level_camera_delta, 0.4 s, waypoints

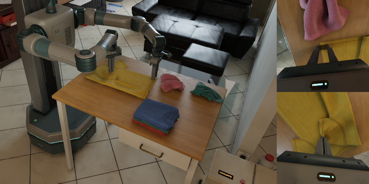R -116 948 1424, 0 100 0, -89 0 -46, 4. L 178 954 1389, 0 100 -1, -38 -1 -92, 32. Base. Camera 1728, 5 62 78, 100 -7 0

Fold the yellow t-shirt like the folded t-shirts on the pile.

R496500498500500500496 L500502501501500500499
